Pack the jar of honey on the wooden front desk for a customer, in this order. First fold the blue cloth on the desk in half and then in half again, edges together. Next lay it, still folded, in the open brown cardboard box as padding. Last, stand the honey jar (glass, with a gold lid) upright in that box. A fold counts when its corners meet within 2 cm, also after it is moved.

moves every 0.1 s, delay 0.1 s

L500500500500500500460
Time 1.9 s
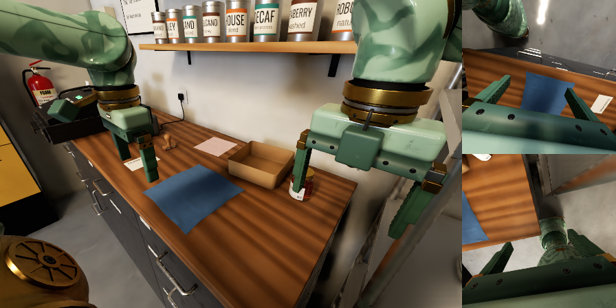C529 R539550299500600500574500433110e581505241 L454556334500600500426500567110e403491283

L509505506501500499460e498507515
L524513517503500498460e495520537
R500500500 L533518524503501497462e501523547
L535519526504501496500e510515542
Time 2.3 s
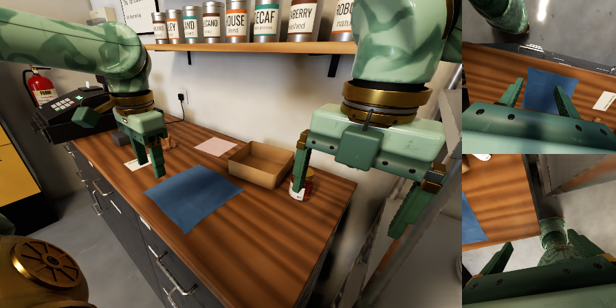C529 R539550299500600500574500433110e581505241 L461560339502600503426499567049e402494292

L535519525504500496500
L535519524504500496500
L535519525505500496500
L535519526505501495500
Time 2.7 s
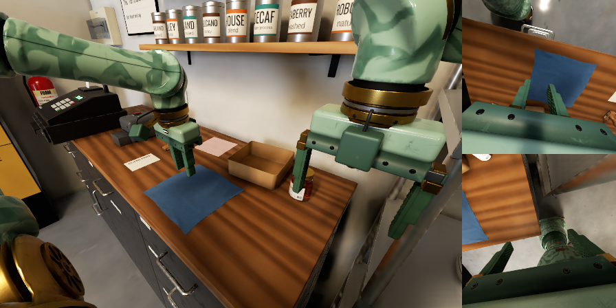C529 R539550299500600500574500433110e581506241 L476569350507599508427500568034e410499309

L535519526504501495500
L534519525504500496500
L525513518504500497500
L512505508
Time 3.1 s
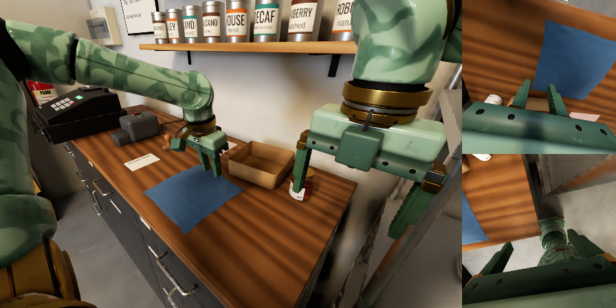C529 R539550299500600500574500433110e581506241 L491577361512598513427500568034e422501321

R499499499
L499499499
hold
hold
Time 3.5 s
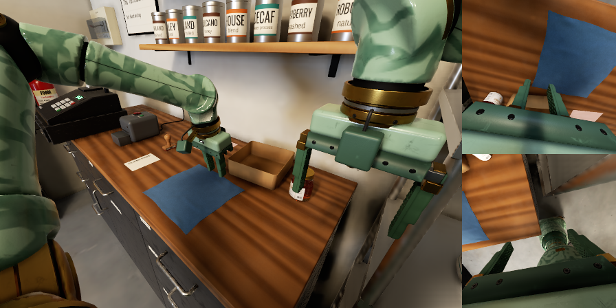C529 R539550299500600500574500433110e581506241 L492578362513598514427500569034e424502322

L500501500
R500506500e500502500 L500506500e502504500
R501515500e501508500 L500514500e503511500
R501522501e503515502 L501522500e503517501
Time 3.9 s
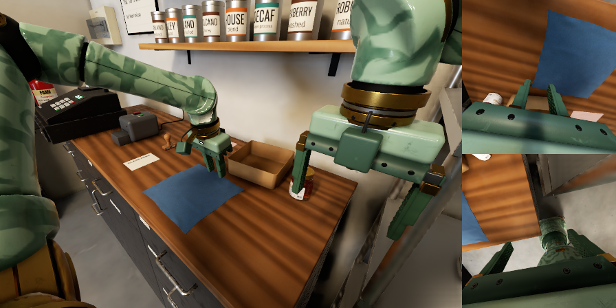C529 R539551299500600500574500433110e581504241 L492578362513598514427500569034e424501322

R501525501e505518503 L501525501e503519503
R500524499e505517503 L500524500e502518503
R499520498e505516503 L499520498e501518502
R499516499e503514502 L500515499e500516500
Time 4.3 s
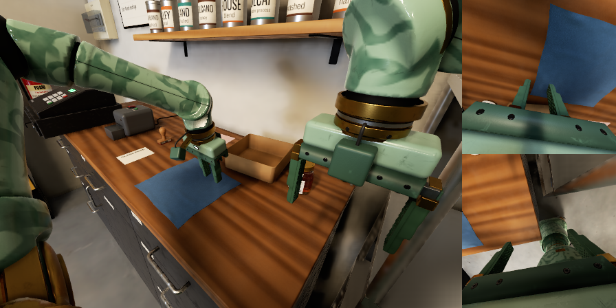C529 R536553296500600500574500433110e580502238 L489580359513598514427500569034e422500319

R499510498e502512501 L499510499e499515497
R499503498 L499503499e499508496
Le500501498
L499498498
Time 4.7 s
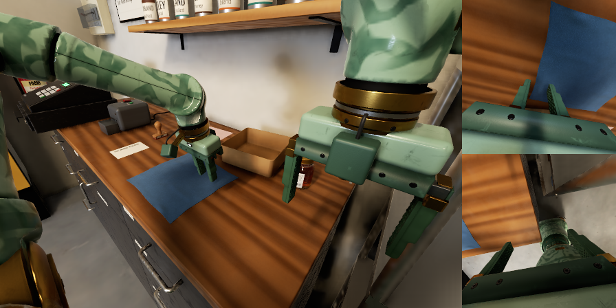C529 R533549293500600500574500433110e578500236 L487576356514598515427500569034e419498316

R499500499
L500501500
L500504500
L499515500
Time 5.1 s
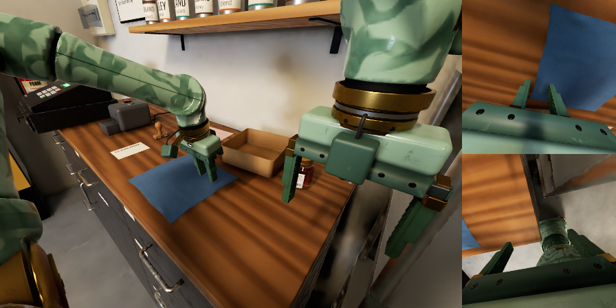C529 R533549293500600500574500433110e578500236 L487577356513598514427500569034e419498316

L497525501500501500500
L497528502
L498526501
L498521500
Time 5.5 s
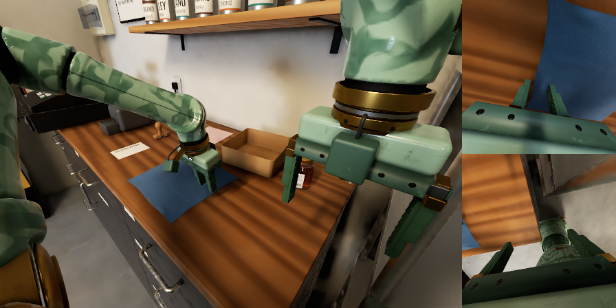C529 R533549293500600500574500433110e578500236 L486587356514598514428500569034e420502319

L499514500
L500508499
L500504499
hold
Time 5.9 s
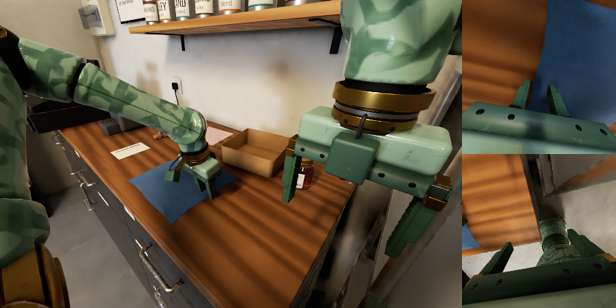C529 R533549293500600500574500433110e579500237 L486592357513598515428499569035e421504322

hold
L500504499499500499466
L500503499
L500504499
hold
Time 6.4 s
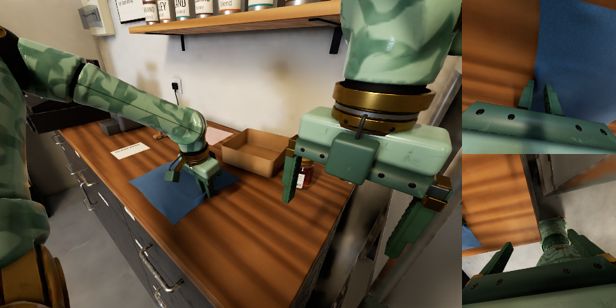C529 R533549293500600500574500433110e579501237 L486592357513598515428499569007e420504322

L500504499
L499502499
L497496500
L495490501
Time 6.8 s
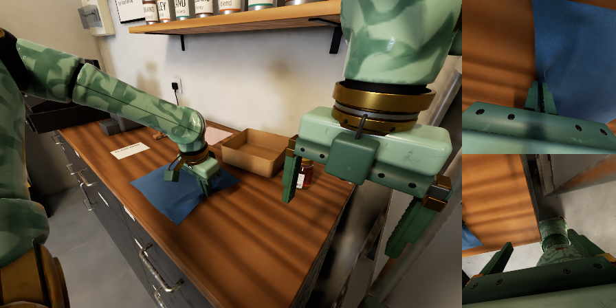C529 R533549293500600500574500433110e578500236 L485592357514598514428500569007e420504321

L497491501
L499496500
L500499500
hold
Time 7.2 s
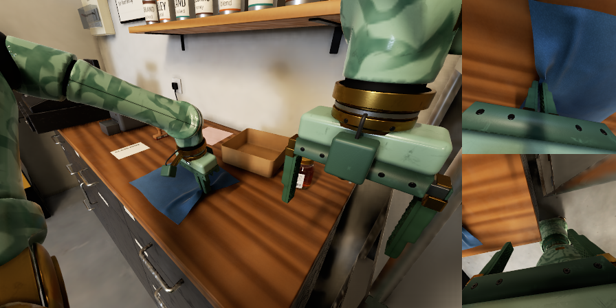C529 R533549293500600500574500433110e578500236 L484589357514598514428500569007e418504320

hold
hold
L500499499
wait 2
L488493511
L477488523
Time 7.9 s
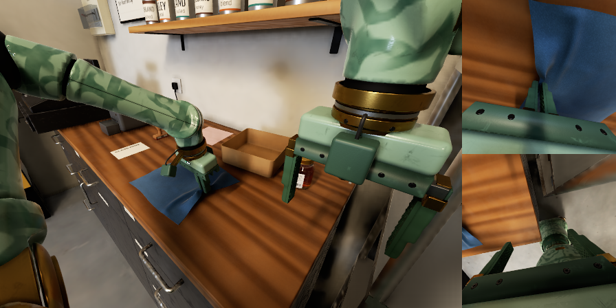C529 R533549293500600500574500433110e578500236 L484589358514598514428500569007e418504320

L470489529
L466494532500500501500
L464497533
L465500532
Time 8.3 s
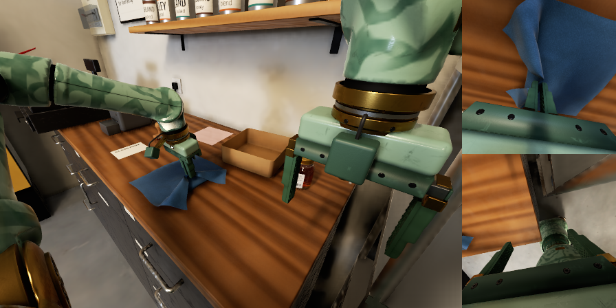C529 R533549293500600500574500433110e578500236 L470585371514598514428501569007e410510318

L470503527
L474504522
L477505520
L479505519
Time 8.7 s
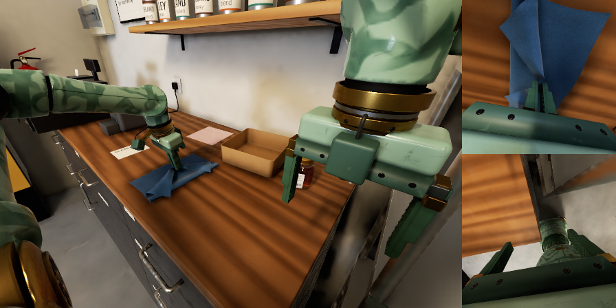C529 R533549293500600500574500433110e578500236 L458586383514598514428501569007e406516319

L487503512
L494501505
hold
hold
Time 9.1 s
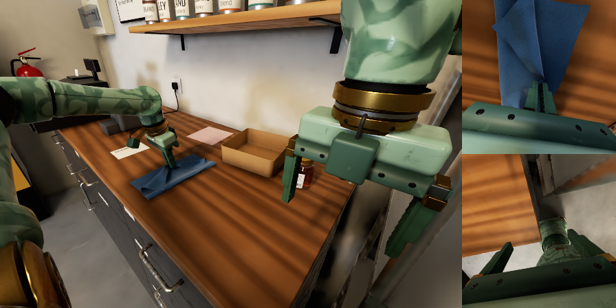C529 R533549293500600500574500433110e578500236 L453587387514598514428500569007e406520321

hold
hold
L500498499500500500515
L500497499
L500495500
